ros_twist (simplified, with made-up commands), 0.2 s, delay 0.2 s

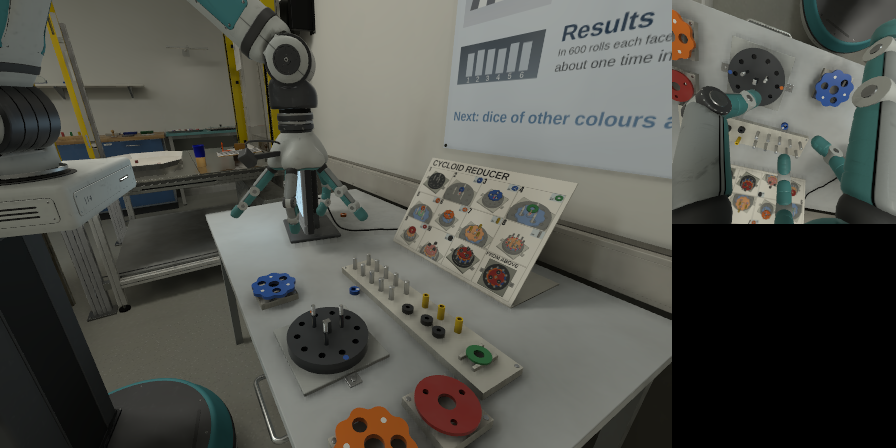R 543 -158 247, 0 0 -100, 41 91 0, 78, tips 0 -54 147, 113 -36 129, 26 36 147, -26 36 147, -113 -36 129. Base. Camera 464 -688 436, 24 90 -37, 96 -27 -3

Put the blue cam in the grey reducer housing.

twist: {linear: {x: 0.052, y: 0.032, z: -0.100}, angular: {x: 0.00, y: -0.02, z: -0.31}}
gripper: {position: 0.068}
thumb: {thumb_x: 0.000, thumb_y: 0.008, thumb_z: 0.000}
index: {index_x: 0.000, index_y: 0.000, index_z: 0.000}
middle: {middle_x: 0.000, middle_y: 0.000, middle_z: 0.000}
ring: {ring_x: 0.000, ring_y: 0.000, ring_z: 0.000}
little: {little_x: 0.000, little_y: 0.000, little_z: 0.000}
cmd_vel: {linear: {x: 0.000, y: 0.000}, angular: {z: 0.00}}
